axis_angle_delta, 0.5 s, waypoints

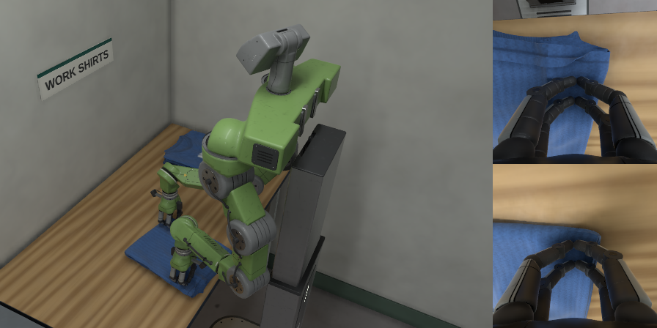R 428 -98 823, -1 0 -100, -8 -100 0, 0, tips 19 -9 146, 18 6 146, -18 7 147, -18 -7 146. L 244 124 821, 0 0 -100, 8 100 0, 0, tips 18 9 146, 18 -5 145, -18 -7 146, -18 7 145. Base. Camera -308 1130 2195, 27 -76 -59, -91 -40 9

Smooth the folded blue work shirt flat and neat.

right position: 0.6 0.8 -0.2; rotation: 0.09 0.03 1.00 3.5; thumb: 0.0 -0.1 0.1; index: 0.0 0.0 0.0; middle: 0.0 0.0 0.0; ring: 0.0 0.0 0.0
left position: -0.9 -0.5 -0.2; rotation: -0.09 0.03 1.00 3.3; gripper: 0.1; thumb: 0.0 0.0 0.0; index: 0.0 -0.2 0.1; middle: 0.0 -0.1 0.1; ring: 0.0 0.0 0.0
base: 0.0 0.0 0.0
